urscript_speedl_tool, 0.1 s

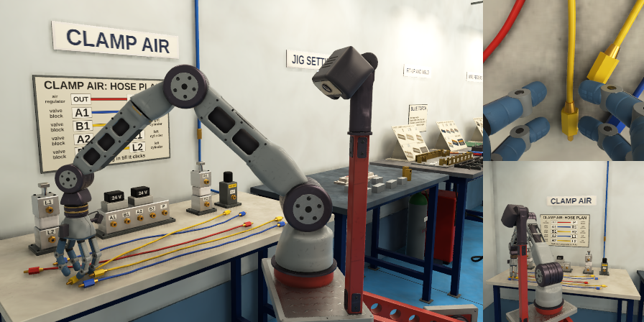R -441 447 1005, -2 100 -4, 92 0 -38, 27, tips 18 -22 146, 18 21 146, -18 21 146, -18 -21 146. Base. Camera 474, 0 15 99, 100 1 0

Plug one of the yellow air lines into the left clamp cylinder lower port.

speedl(in_tool([-0.001, -0.009, 0.019, 0.00, 0.00, 0.00]), a=5)
rq_move(199)
set_thumb([0.000, 0.000, 0.000])
set_index([0.000, 0.000, 0.000])
set_middle([0.000, 0.000, 0.000])
set_ring([0.000, 0.000, 0.000])
set_base([0.000, 0.000, 0.00])
